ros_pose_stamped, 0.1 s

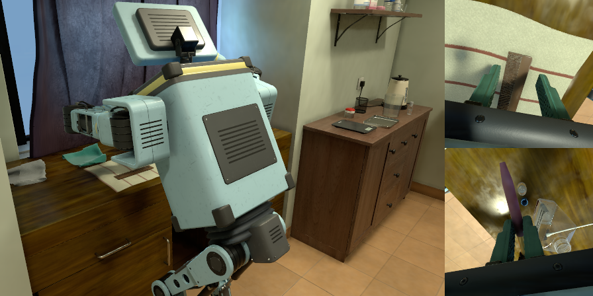R 502 -324 1022, 0 0 -100, 94 -34 0, 13. L 448 -59 813, 0 0 -100, -100 0 0, 50. Base. Camera -729 747 1399, 63 -69 -36, -73 -69 4
right_pose: {position: {x: 0.5025, y: -0.3240, z: 1.0223}, orientation: {x: 0.817, y: 0.576, z: 0.002, w: 0.002}}
right_gripper: {position: 0.0129}
left_pose: {position: {x: 0.4475, y: -0.0595, z: 0.8128}, orientation: {x: -0.707, y: 0.707, z: 0.000, w: 0.003}}
left_gripper: {position: 0.0501}
base: {forward: 0.0000, left: 0.0000, turn_left: 0.000}

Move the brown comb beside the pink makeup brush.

right_pose: {position: {x: 0.4944, y: -0.2954, z: 1.0076}, orientation: {x: 0.802, y: 0.597, z: 0.002, w: 0.001}}
right_gripper: {position: 0.0085}
left_pose: {position: {x: 0.4390, y: -0.0211, z: 0.8215}, orientation: {x: -0.707, y: 0.707, z: 0.000, w: 0.003}}
base: {forward: -0.0002, left: -0.0003, turn_left: 0.000}
